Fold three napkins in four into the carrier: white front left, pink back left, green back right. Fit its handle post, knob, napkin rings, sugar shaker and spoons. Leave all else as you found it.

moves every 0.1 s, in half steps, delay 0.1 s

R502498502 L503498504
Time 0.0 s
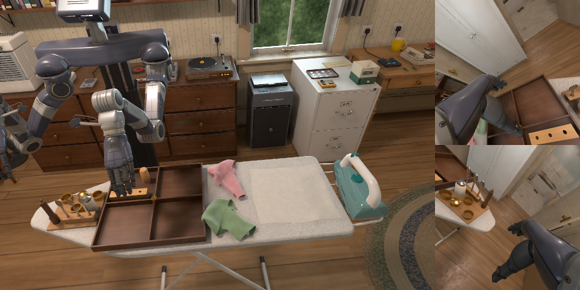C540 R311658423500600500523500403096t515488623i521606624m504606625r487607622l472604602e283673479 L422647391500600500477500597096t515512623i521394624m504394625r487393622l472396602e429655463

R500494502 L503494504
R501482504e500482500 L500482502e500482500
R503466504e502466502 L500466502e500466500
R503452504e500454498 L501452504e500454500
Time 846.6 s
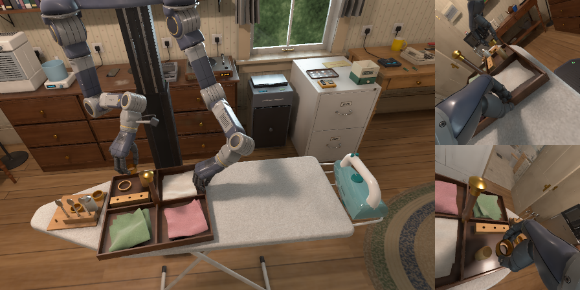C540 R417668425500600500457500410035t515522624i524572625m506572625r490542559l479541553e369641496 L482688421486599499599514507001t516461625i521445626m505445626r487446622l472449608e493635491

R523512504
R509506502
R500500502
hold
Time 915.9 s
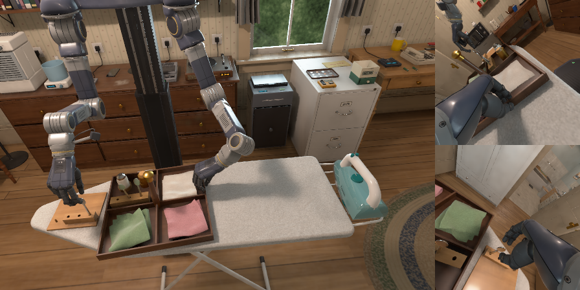C540 R385662387500600500508500400024t515527625i523566626m507566625r490540566l478539560e366639484 L482688421486599499599514507001t515461625i520445626m504445626r486446622l472449608e493635491

R498516502
R498512502
hold
hold
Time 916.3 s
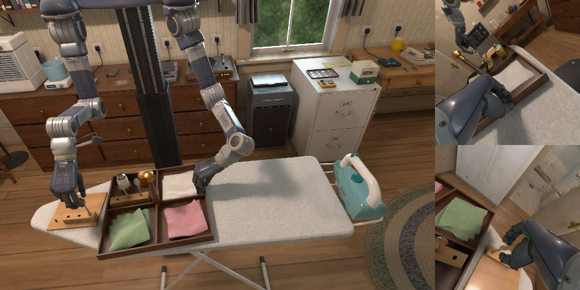C540 R385666387500600500508500400024t515527625i523566626m507566625r490540566l478539560e366640485 L482688421486599499599514507001t515461625i520445626m504445626r486446622l472449608e493635491

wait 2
Rt500505500i500495500m499496500
Rt500506500i500494500m499495500
Rt500506500i500494500
Rt500506500i500494500m500495500
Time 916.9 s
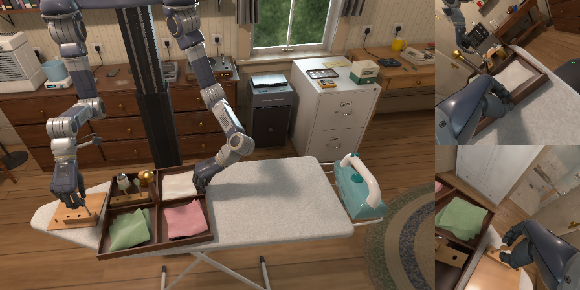C540 R385666387500600500508500400017t515531625i523562626m506563625r490540566l478539560e366640485 L482688421486599499599514507001t515461625i520445626m504445626r486446622l472449608e493635491

Rt500505500i500494500m500495500
Rt500505500i500494500
Rt500505500i500493500m500495500
Rt500506499m500495500
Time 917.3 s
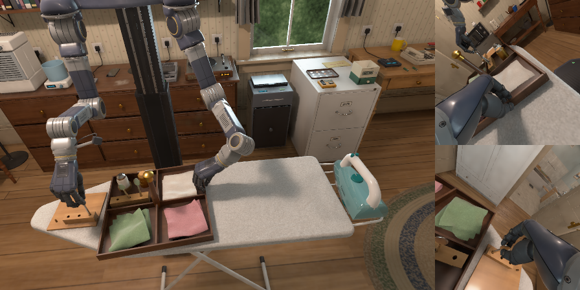C540 R385666387500600500508500400005t515537625i523555626m506557625r490540566l478539560e366640485 L482688421486599499599514507001t515461625i520445626m504445626r486446622l472449608e493635491

Rt500502500m500495500
Rt500506498i499495498m500499499
Rt501513495i498493497m500497497r500501498l501501498
Rt502520492i498491496m500495496r500500497
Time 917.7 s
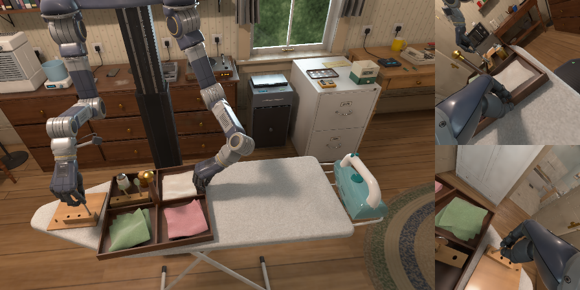C540 R385666387500600500508500400001t515537625i524552626m506554626r490540566l478539560e366640485 L482688421486599499599514507001t515461625i520445626m504445626r486446622l472449608e493635491

Rt502520492m500492496l501500497
R498500502t502518493i497490496m499492496r500500497l500500497
Rr500500497
Rr500500497l500500498
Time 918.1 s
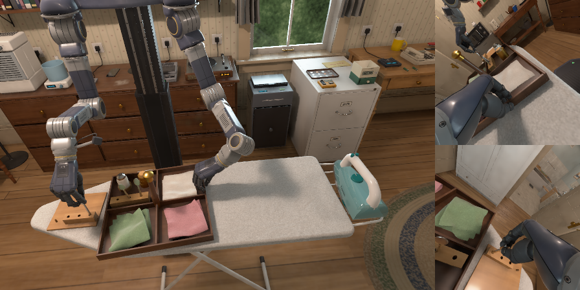C540 R385666387500600500508500400000t515540624i524552626m507555625r490540563l479539556e366640485 L482688421486599499599514507001t515461625i520445626m504445626r486446622l472449608e493635491

Rt503518493r500500497l501501498
hold
Rr500501497l500501498
R498496500
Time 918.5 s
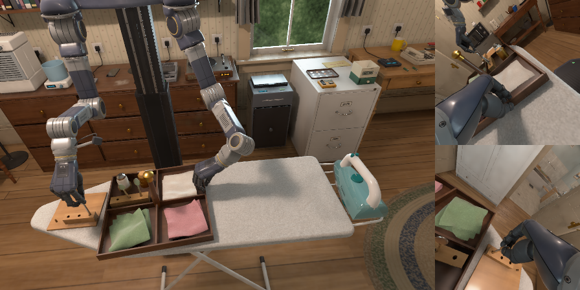C540 R385666387500600500508500400000t514540624i523552626m506555625r490540559l479540554e366640485 L482688421486599499599514507001t515461625i520445626m504445626r486446622l472449608e493635491

R498482500
R498466502r499501498l500501498
R504452507500498500500
R515448513500496500500
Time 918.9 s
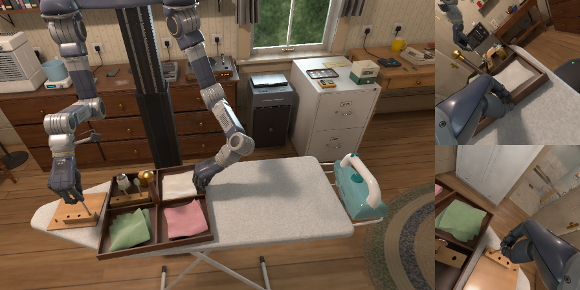C540 R384661387500600500508500400000t515540624i523552626m506555625r490541557l478541552e366639484 L482688421486599499599514507001t515461625i520445626m504445626r486446622l472449608e493635491

R539462531500494500500r500502499
R561482549500492500500
R567498552500490500500
R560508547500492500500
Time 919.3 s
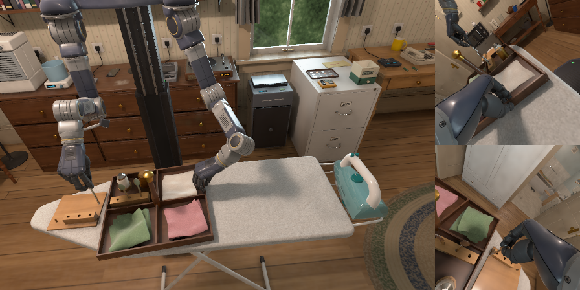C540 R395655395500600500513500401000t515540624i523552626m506555625r490543556l478542551e367640485 L482688421486599499599514507001t515460625i520445626m504445626r486446622l472449608e493635491

R548514535500494500500
R533514524500496500500
R517508513
hold
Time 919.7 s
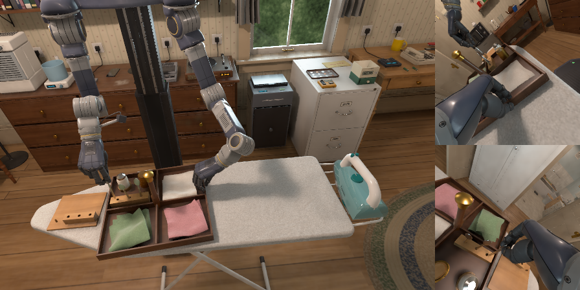C540 R404657401500600500517500401000t515540624i523552626m506555625r490543556l478542551e367641489 L482688421486599499599514507001t515460625i520445626m504445626r486446622l472449608e493635491

hold
R498498502
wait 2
R499500504500500498500
R497500505497500496500 Lt500481492r501501500
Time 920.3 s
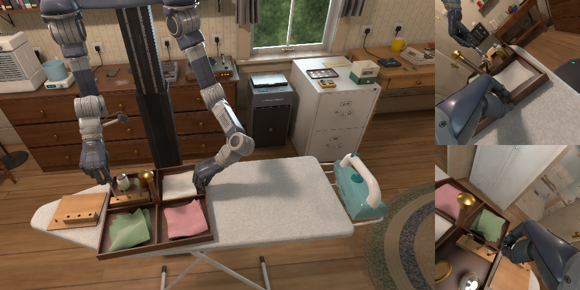C540 R404657402500600500517500401000t515540624i523552626m506555625r490543556l478542551e367641490 L482688421486599499599514507001t515460625i520445626m504445626r486446622l472449608e493635491

R497500505495500495500
R499502504
R499506504497500496500
R499508504t504518494
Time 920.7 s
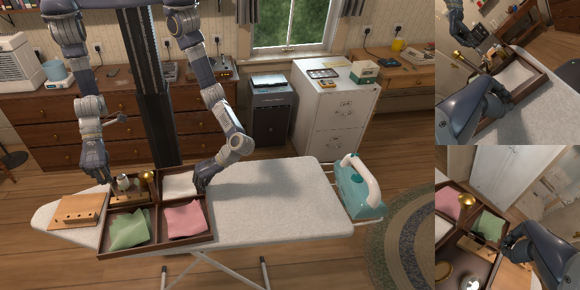C540 R404658402503600497517497401000t515540624i523552626m506555625r490543556l478542551e366641492 L482688421486599499599514507001t515460624i520445626m504445626r487446622l472449608e493635491

Lr500502499
hold
hold
hold
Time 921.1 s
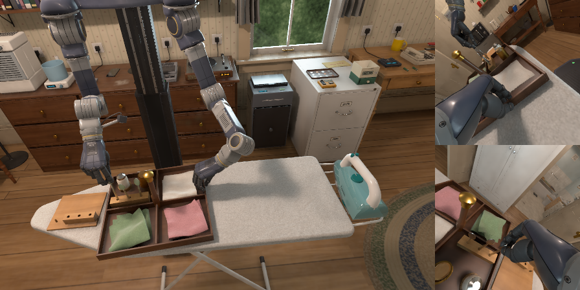C540 R404659402503600497517496402000t515540625i523553626m506555625r490543556l478542551e366641493 L482688421486599499599514507001t515460624i520445626m504445626r487446622l472449608e493635491

R498502500
R498504500
R498506500
R498510500
R498512502
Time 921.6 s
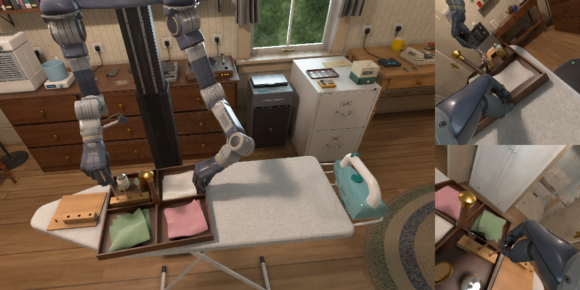C540 R404660402503600497517496402000t515540625i523553626m506555625r490543556l478542551e366641494 L482688421486599499599514507001t515460624i520445626m504445626r487446622l472449608e493635491

R498510502
R498510502
R498512502
R498512502
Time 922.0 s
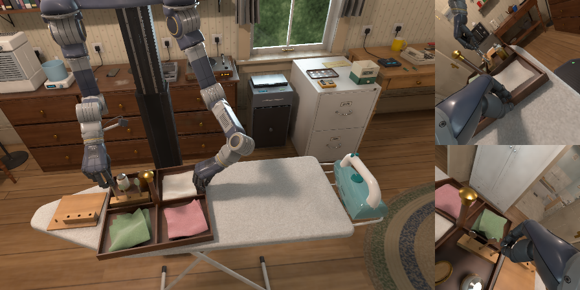C540 R404663402503600497517497402000t515540625i523553626m506555625r490543556l478542551e365641495 L482688421486599499599514507001t515460624i520445626m504445626r487446622l472449608e493635491

R498510502
R498510502
R498510502
R498508502
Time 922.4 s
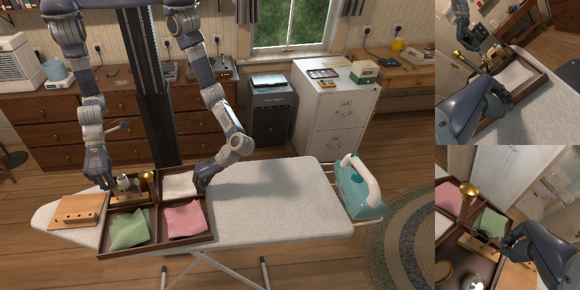C540 R404665402503600497517496402000t515540625i523553626m506555625r490543556l478542551e365642496 L482688421486599499599514507001t515460624i520445626m504445626r487446622l472449608e493635491

R498504502
R498502502
hold
hold
Rt502509497i499494498m500496499 Lt500490497i500508497m500502499r500501500
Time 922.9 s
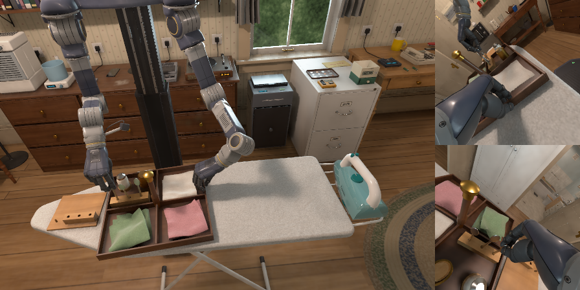C540 R404667402503600497517496402000t515540625i523553626m506555625r490543556l478542551e365642496 L482688421486599499599514507001t515460624i520445626m504445626r487446622l472449608e493635491

Rt500499500i500499500m500499500 Lt501500500i500501500m500501500r500501500
Rt500498500i500502500m500501500 Lt500502500i500498500m500498500r500498500l500498500
Rt500497500i500504500m500503500 Lt500502500i500497500m500497500r500497500l500497500
Rt500497500i500505500m500505500 Lt500503500i500496500m500495500r500495500l500495500
Rt500493500i499510500m500508500r500499502l500499501 Lt500507500i500492500m500492500r500492500l499490500
